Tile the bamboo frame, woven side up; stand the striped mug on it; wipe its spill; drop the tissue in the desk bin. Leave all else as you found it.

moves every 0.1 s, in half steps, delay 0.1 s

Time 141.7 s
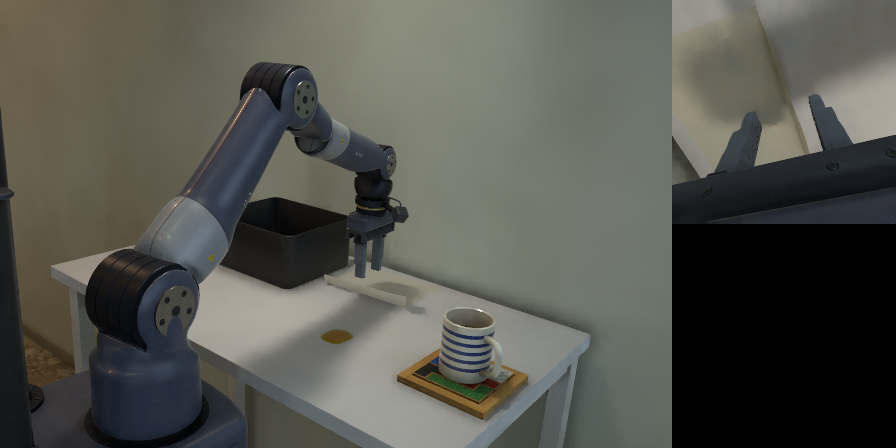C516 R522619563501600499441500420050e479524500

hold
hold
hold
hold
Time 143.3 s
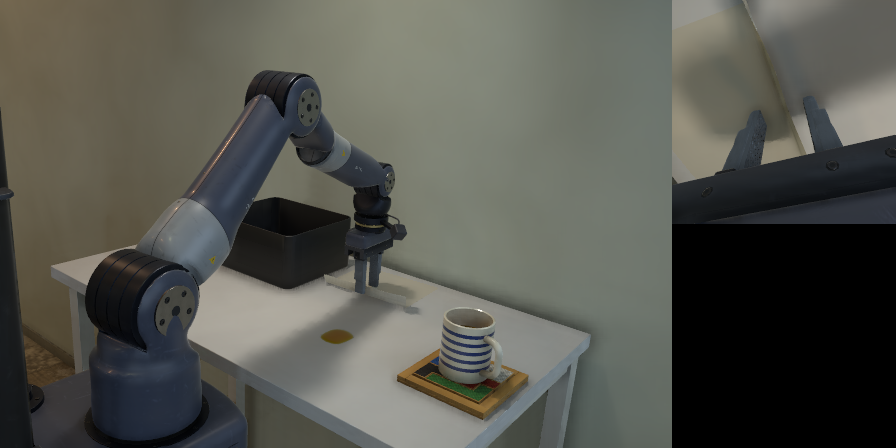C516 R522628563500600499440500420040e480527502

R499506498
R498500496
hold
R499498498500500500460
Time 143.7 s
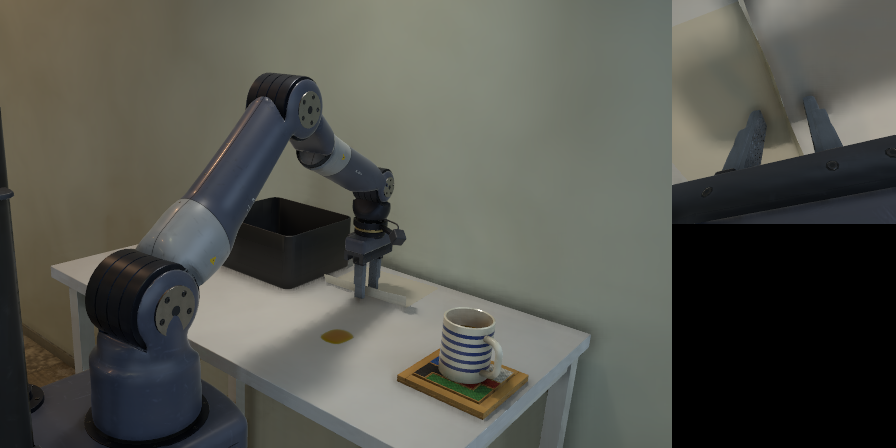C516 R522630563500600499441500420040e481528503

hold
hold
hold
hold
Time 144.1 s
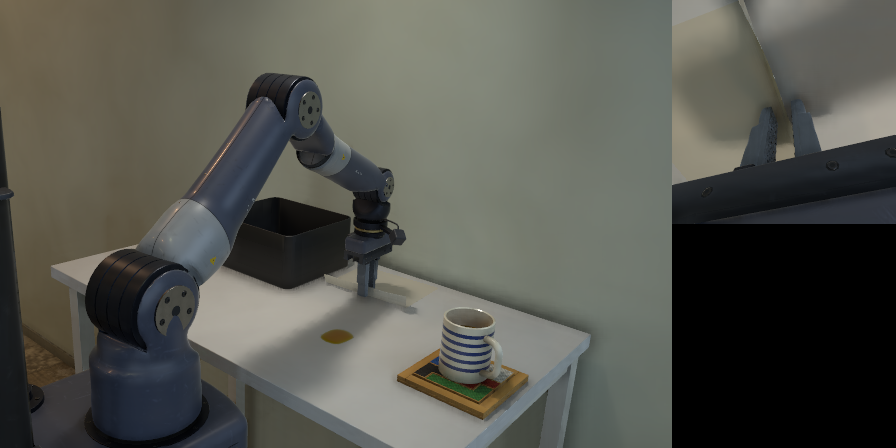C516 R522630563500600499441500420013e481528503

hold
hold
hold
hold
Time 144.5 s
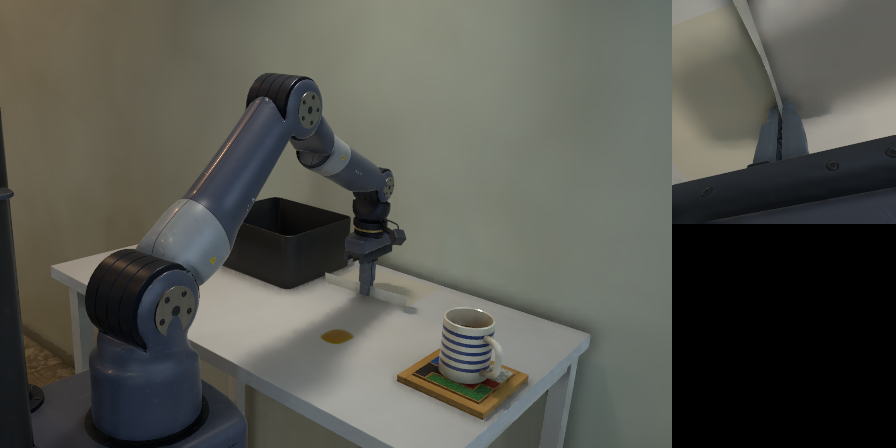C516 R522630563500600499441500420002e481528503

hold
hold
R500496489
R502494480
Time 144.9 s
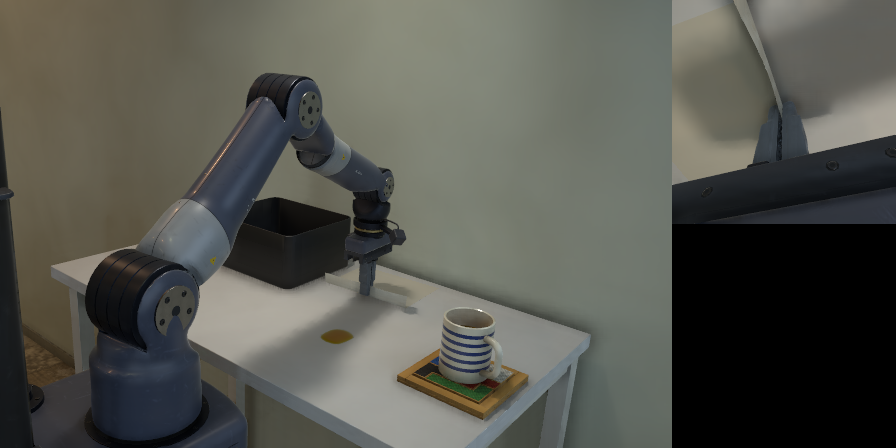C516 R522630563500600499441500420002e481528503

R503492471
R503492466500502500500
R504490457
R503488451500502500500
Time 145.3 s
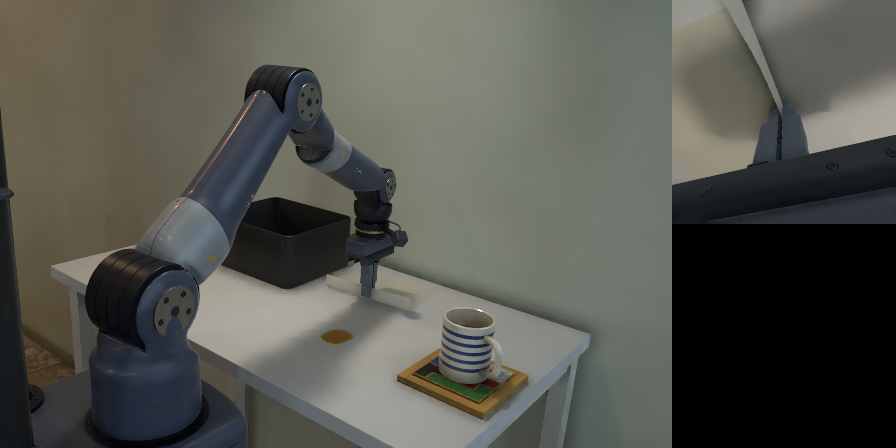C516 R522629557500600499440500420002e481525500

R500488450
R500490450500502500500
R497492451
R494494450500502500500
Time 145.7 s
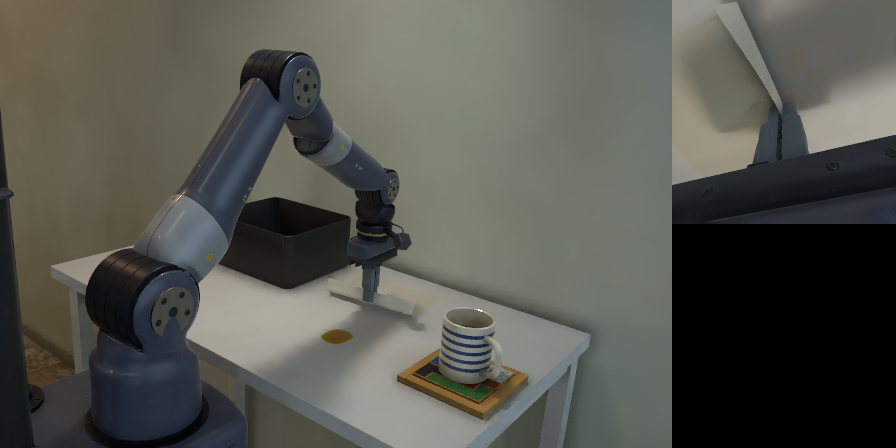C516 R522627546501600500439500421002e480519493

R492494449
R489496453
R484498452500502500500
R480500454
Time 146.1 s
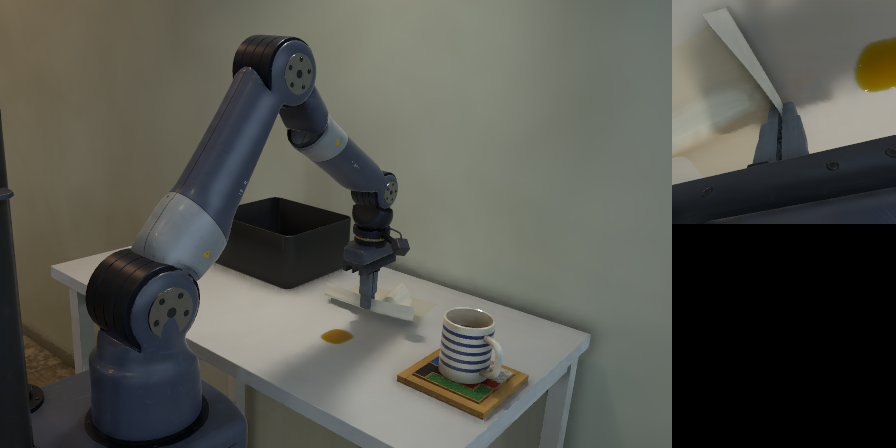C516 R520626536501600500438500421002e478514487

R477498456500502500500
R475498456
R474500459498502501500
R472502460
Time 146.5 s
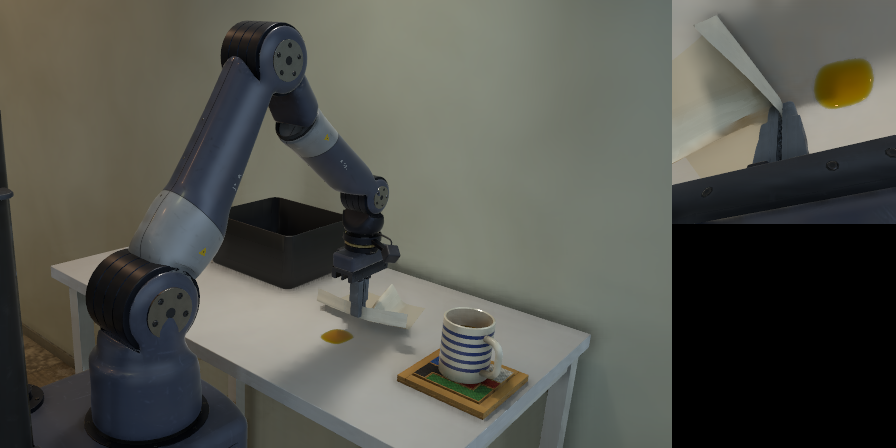C516 R515626527501600500437500422002e475509482

R470500461500502500500
R471498462
R469500463500502500500
R468502461
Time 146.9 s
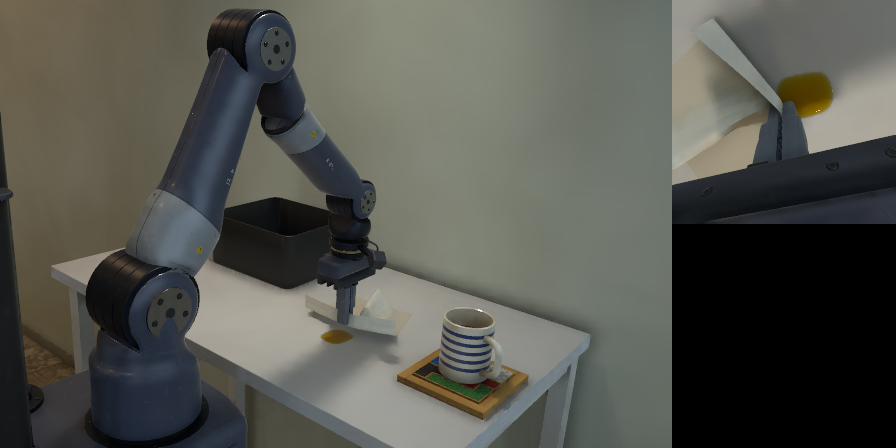C516 R509626519500600500436500423002e471505477

R470502461500502500500
R470504461
R473510466
R477512471500502500500
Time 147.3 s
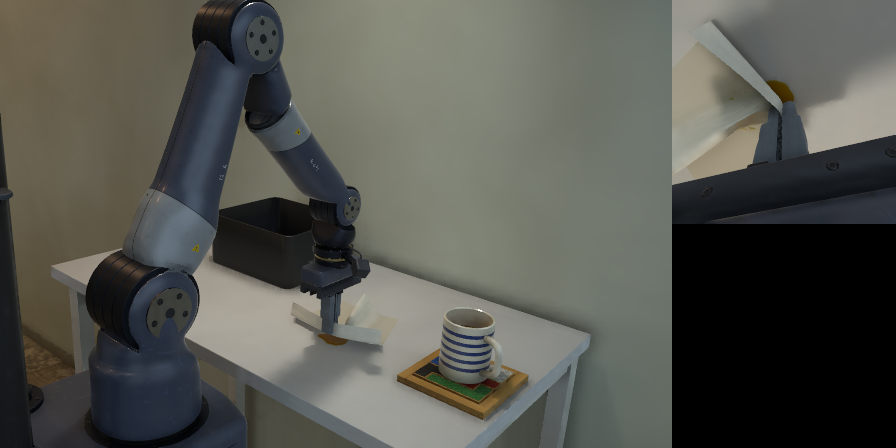C516 R502627511501600500435500424002e467502473

R482512479
R487510486
hold
R498502496
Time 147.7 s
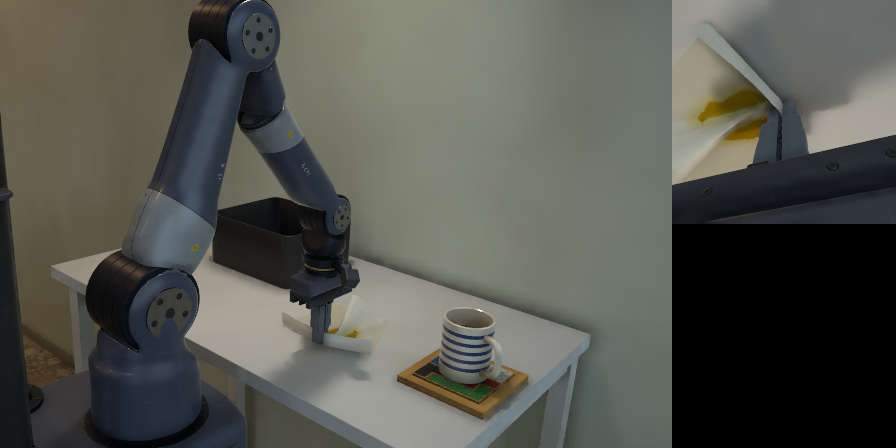C516 R499630507501600500435500424002e466502471

hold
hold
hold
hold
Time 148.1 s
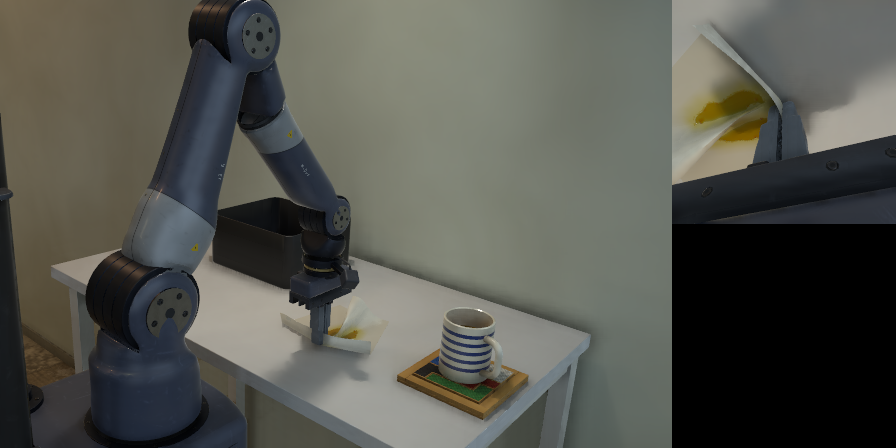C516 R499630507501600500435500424002e466502471

hold
hold
hold
hold
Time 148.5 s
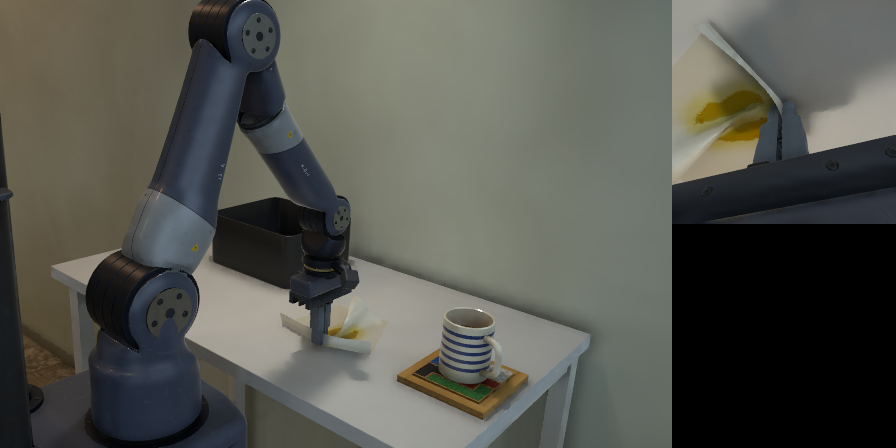C516 R498630507501600500435500424002e466502471

hold
hold
hold
hold
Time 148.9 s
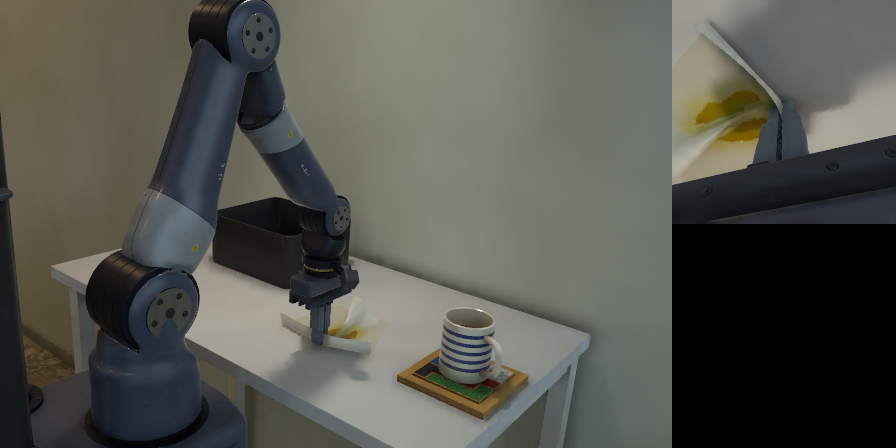C516 R498630507501600500435500424002e466502472

hold
hold
hold
hold
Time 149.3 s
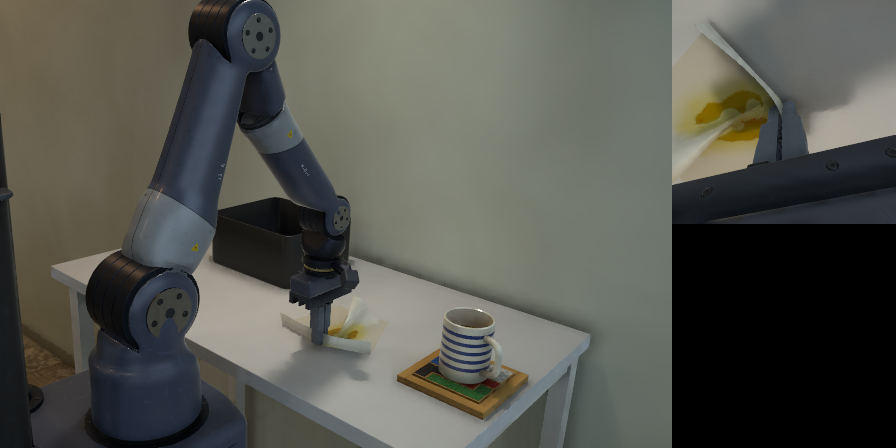C516 R498630507501600500435500424002e466502472

hold
hold
hold
hold
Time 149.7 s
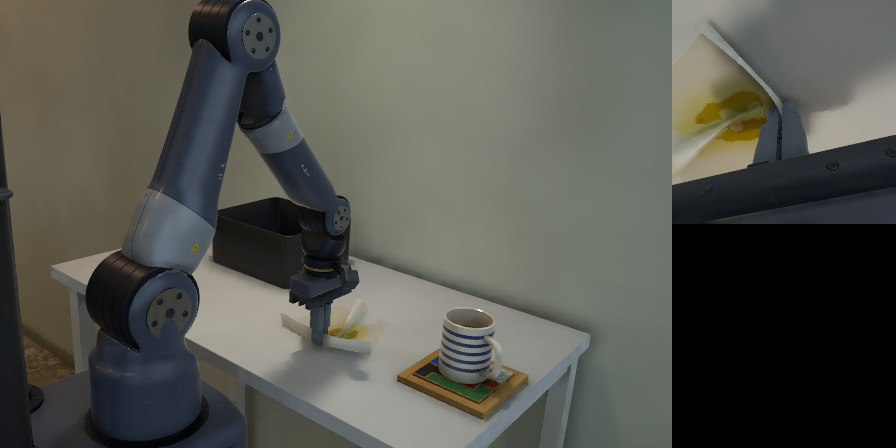C516 R499630507501600500435500424002e466502472

hold
hold
hold
hold
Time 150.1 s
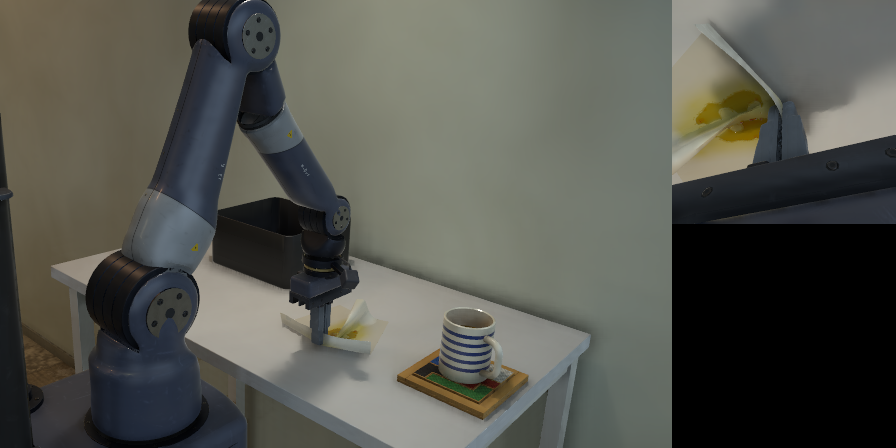C516 R499630507501600500435500424002e466502472

hold
hold
hold
hold
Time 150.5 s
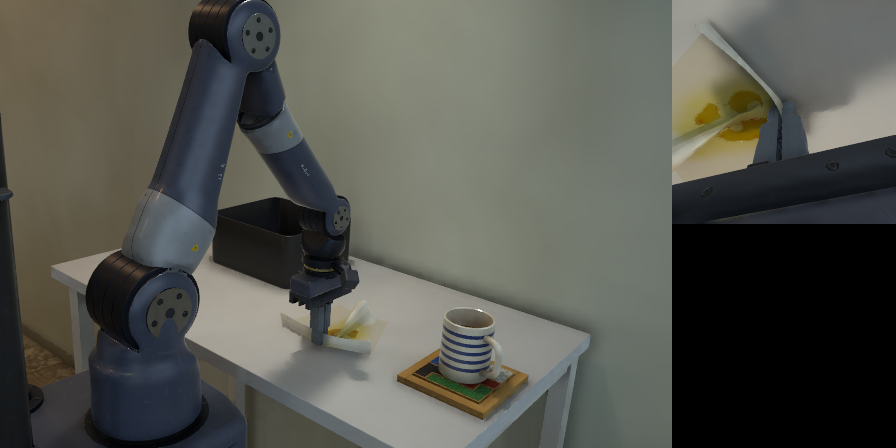C516 R499630507501600500435500424002e466502472

hold
hold
hold
hold
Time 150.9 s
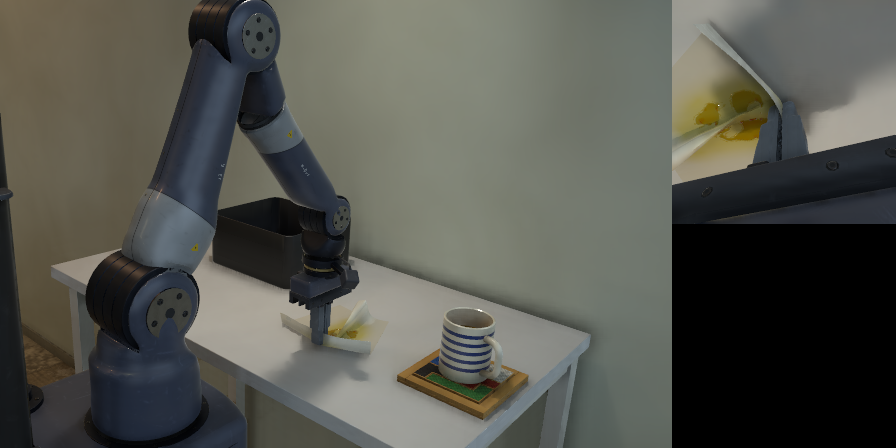C516 R499630507501600500435500424002e466502471

hold
hold
hold
hold
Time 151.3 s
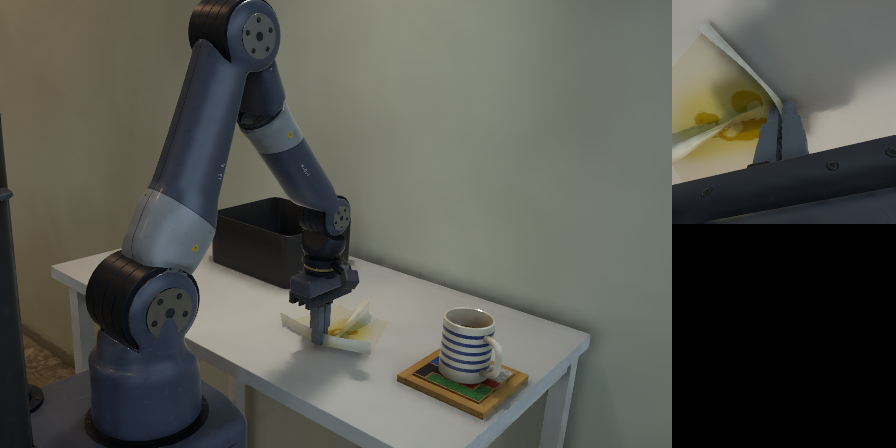C516 R499630507501600500435500424002e466502472

R501500497
R502500495
R502500490
R503500488
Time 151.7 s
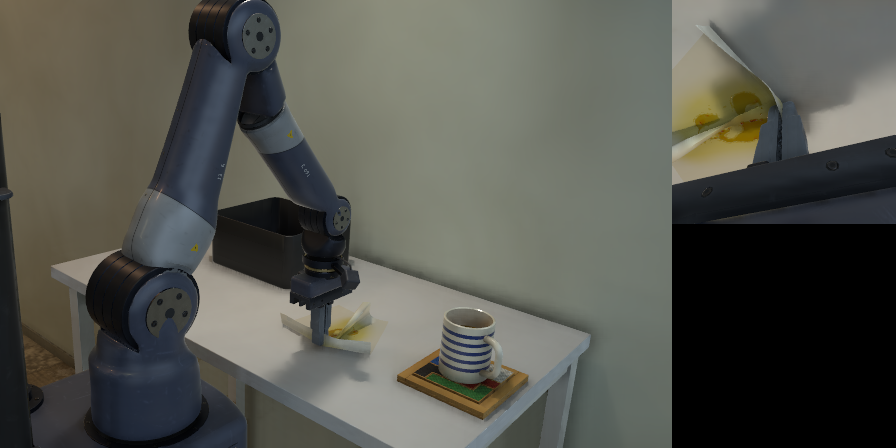C516 R499630506501600500435500424002e466502471

R504500490
R504500490500502500500
R504500490
R504500490
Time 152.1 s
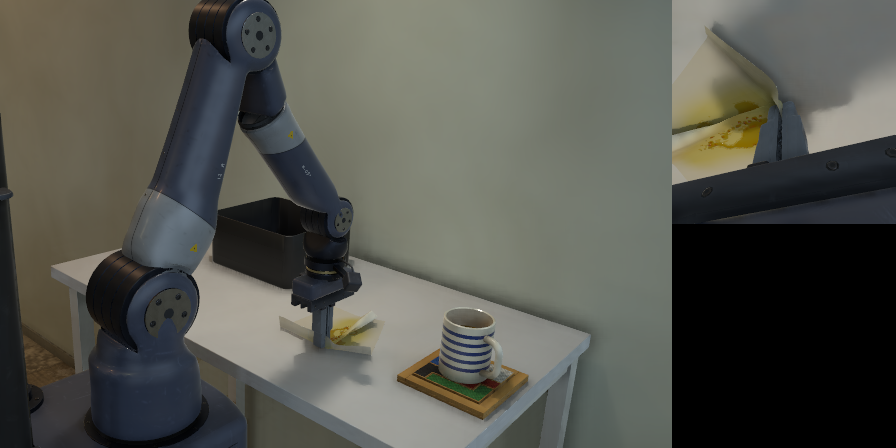C516 R500630504500600500434500425002e467501470

R504500490
R504500490
R504500490
R504500490
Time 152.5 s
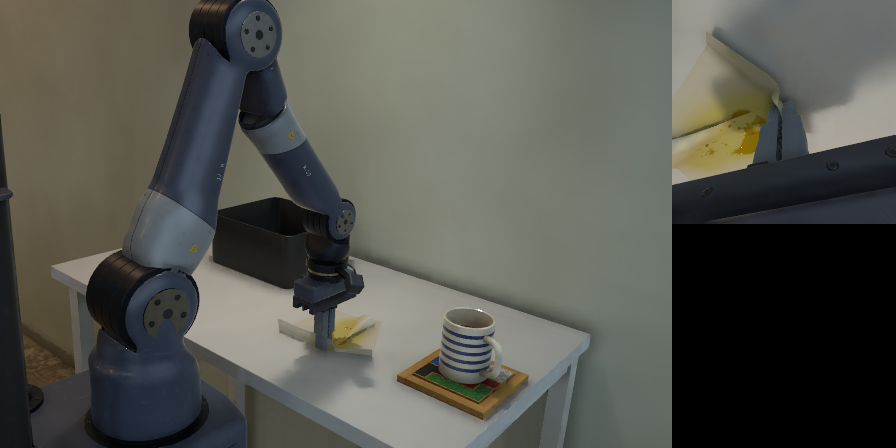C516 R500630502500600500434500425002e467501469

R504498490
R504498490
R504500490
R504500490
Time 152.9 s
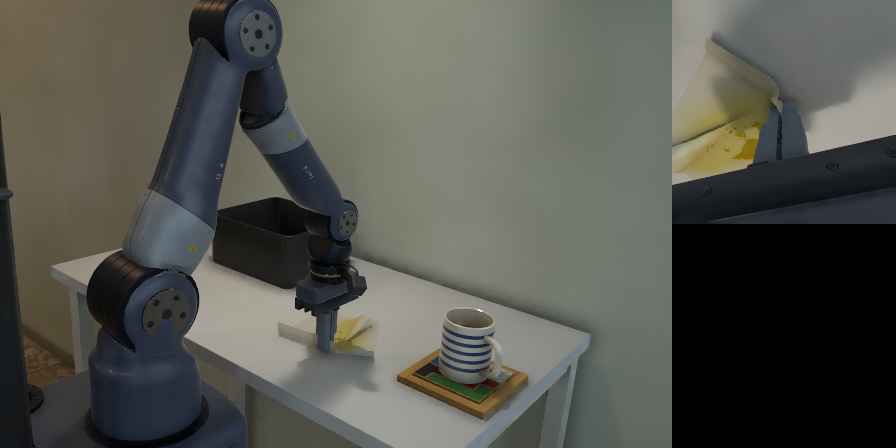C516 R501630500501600500434500425002e467501468

R504500490
R504500490
R504500490
R502500490
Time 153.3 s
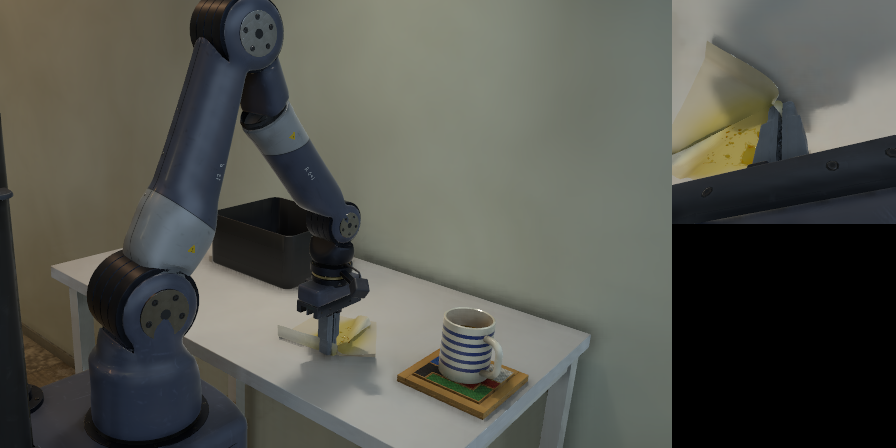C516 R502630498500600500434500425002e468501467

R502500490
R504500490
R504500490
R503500492
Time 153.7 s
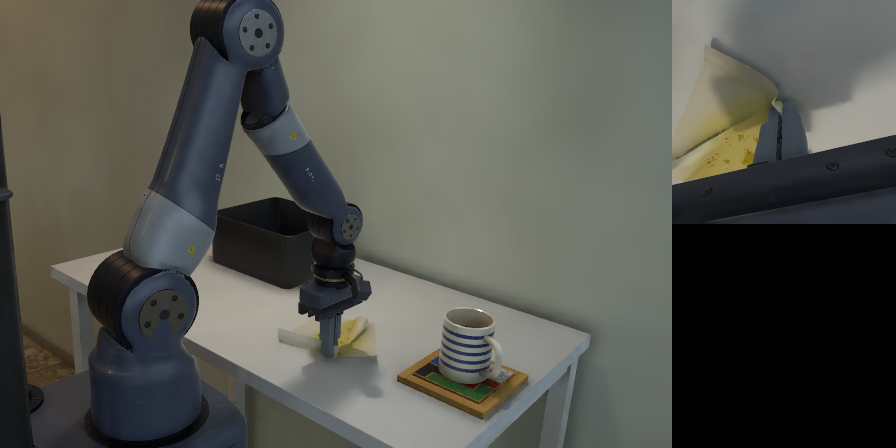C516 R503630496500600500434500425002e468501466

hold
R501500497
hold
hold
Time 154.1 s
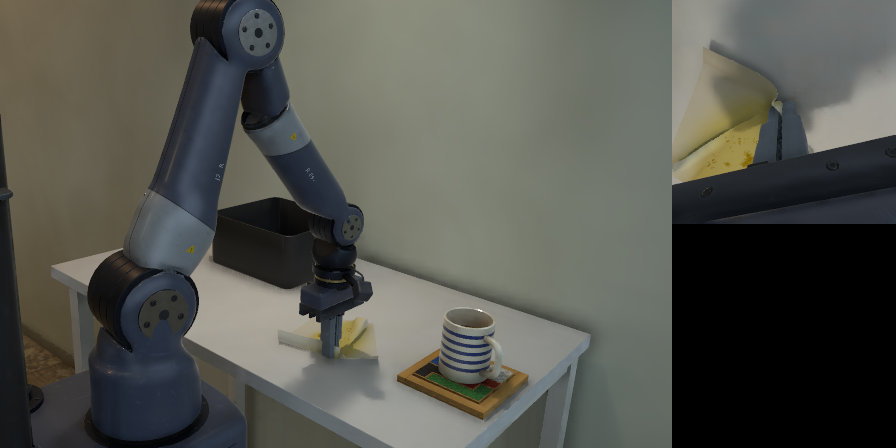C516 R503630495501600500434500425002e468500466

hold
hold
hold
R500502500
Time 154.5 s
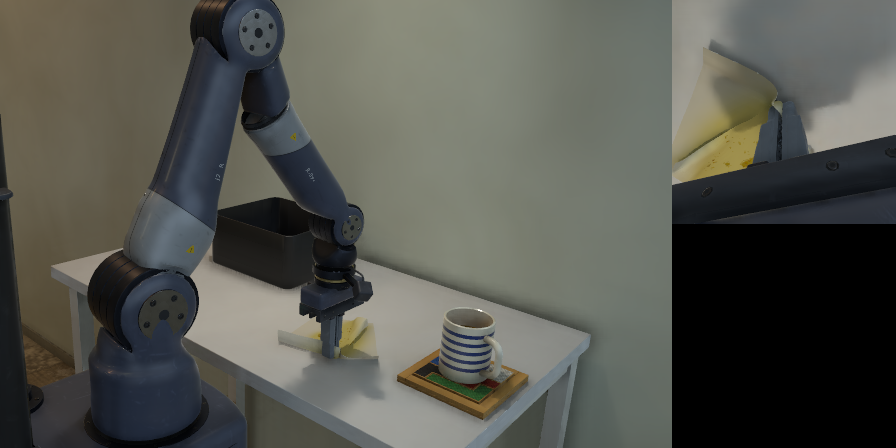C516 R503630495501600500434500425002e468500466

hold
hold
hold
hold
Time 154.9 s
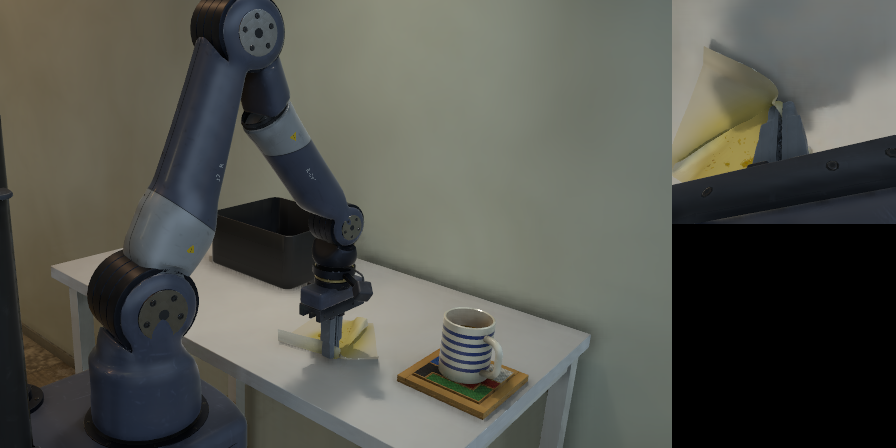C516 R503630495501600500434500425002e468500466

hold
hold
hold
hold
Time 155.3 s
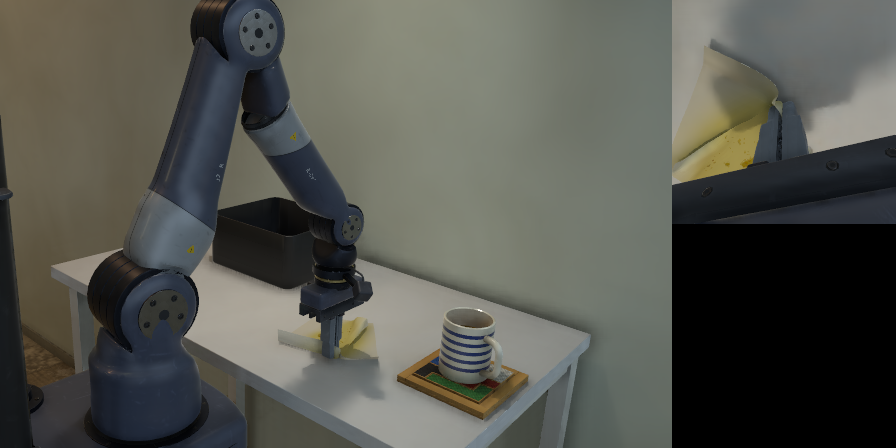C516 R503630495501600500434500425002e468500466

hold
hold
hold
hold
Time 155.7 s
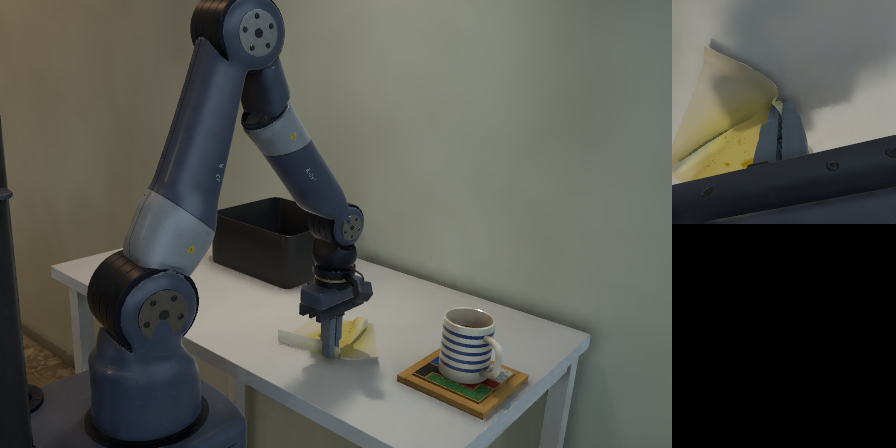C516 R503630495501600500434500425002e468500466

hold
hold
hold
hold
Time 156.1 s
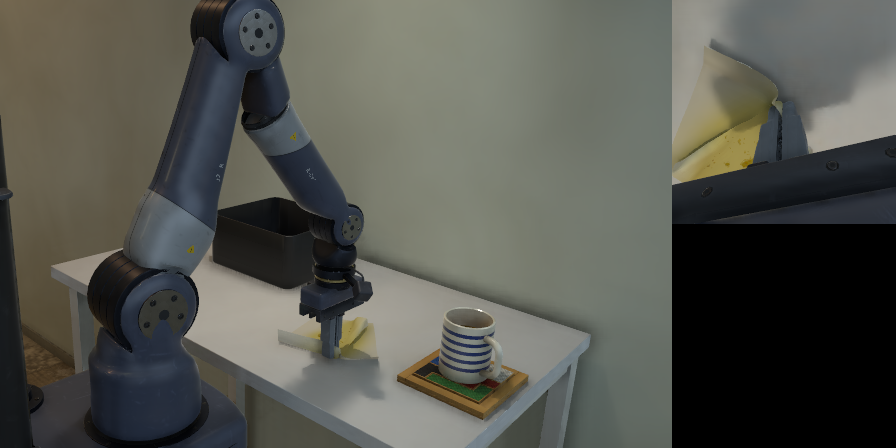C516 R503630495501600500434500425002e468500466

hold
hold
hold
hold
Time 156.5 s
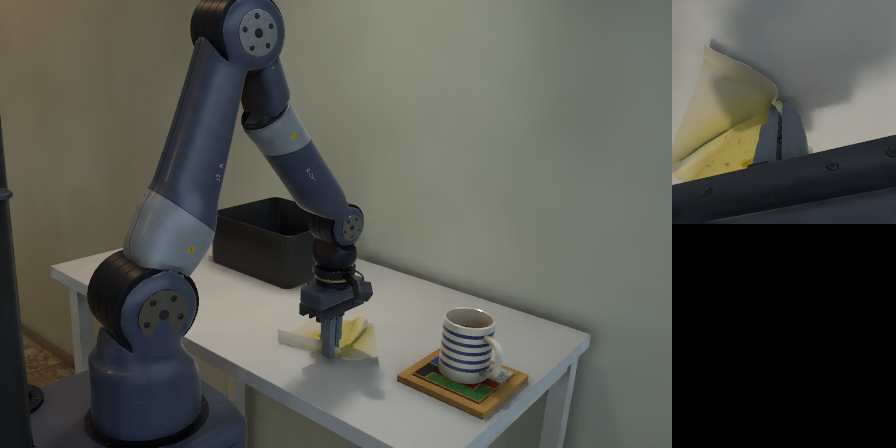C516 R503630495501600500434500425002e468500466

hold
hold
hold
hold
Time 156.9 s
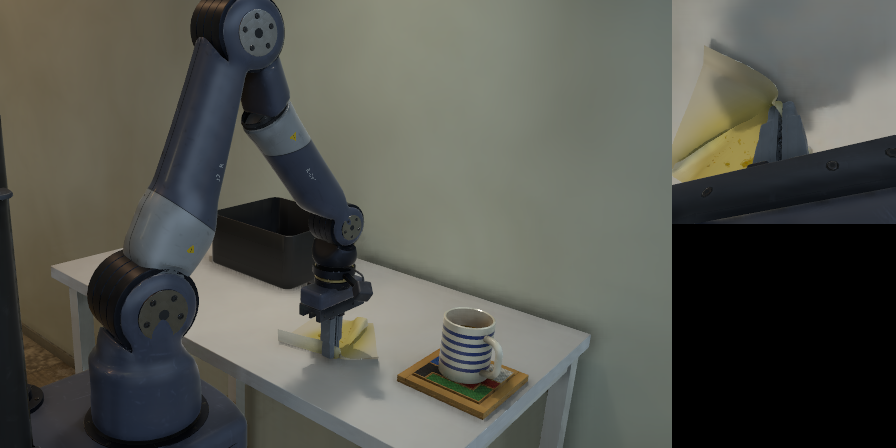C516 R503630495501600500434500425002e468500466

hold
hold
hold
hold
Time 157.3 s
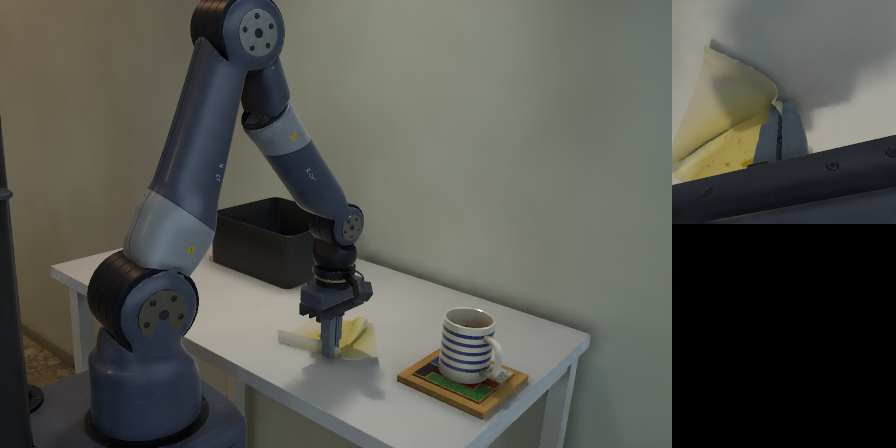C516 R503630495501600500434500425002e468500466

hold
hold
hold
hold
